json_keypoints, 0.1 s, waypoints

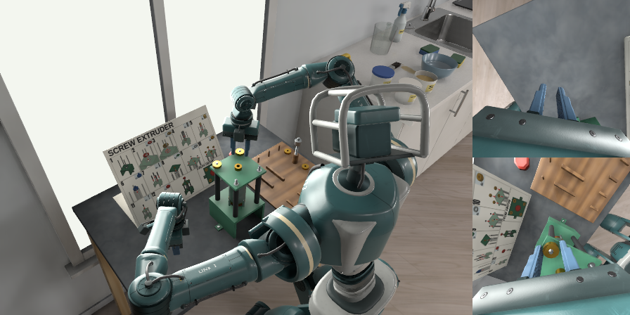R 428 20 250, 1 0 -100, -77 -64 -1, 33. L 352 341 84, 1 0 -100, 84 -54 1, 22. Base. Camera -268 654 1090, 55 -49 -68, -65 -76 2
{"right": {"points": [426.9, 20.0, 369.5, 448.2, 37.3, 249.7, 406.9, 3.3, 249.4]}, "left": {"points": [350.3, 340.7, 204.3, 369.5, 329.2, 84.6, 334.4, 351.9, 84.1]}, "base": [0.0, 0.0, 0.000]}

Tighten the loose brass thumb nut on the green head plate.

{"right": {"points": [426.8, 21.0, 369.4, 449.9, 39.6, 249.5, 404.8, 2.4, 249.3]}, "left": {"points": [350.5, 340.3, 204.7, 369.3, 328.2, 85.0, 334.2, 350.9, 84.5]}, "base": [0.0, -0.3, 0.000]}
